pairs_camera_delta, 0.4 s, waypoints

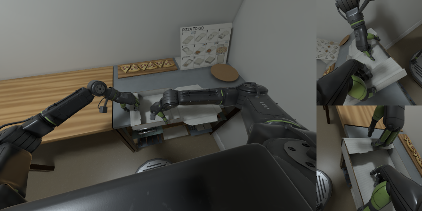R 4 73 651, 19 68 71, -72 -40 57, 68, tips 14 -10 122, 17 102 125, 6 44 75, -10 40 66, -22 39 60. L -155 23 639, 2 55 84, -98 19 -11, 26, tips 15 -25 125, 21 -66 124, 4 -66 124, -12 -69 122, -28 -71 109. Base. Head -13 56. Camera 1431, 0 -55 -83

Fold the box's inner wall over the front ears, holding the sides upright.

R: position x=+4 y=+5 z=+3 rotation rx=-1.5 ry=+1.1 rz=-1.4 grip=-17 thumb thumb_x=-4 thumb_y=+2 thumb_z=+0 index index_x=+0 index_y=-11 index_z=+2 middle middle_x=+0 middle_y=+0 middle_z=+0 ring ring_x=+0 ring_y=+0 ring_z=+0 little little_x=+0 little_y=+0 little_z=+0 | L: position x=-8 y=+19 z=+21 rotation rx=-2.0 ry=-6.4 rz=+4.2 grip=+6 thumb thumb_x=+0 thumb_y=+0 thumb_z=+0 index index_x=+0 index_y=-8 index_z=+3 middle middle_x=-1 middle_y=-4 middle_z=+3 little little_x=+0 little_y=+0 little_z=+0 | base forward=+0 left=+0 turn_left=+0.0
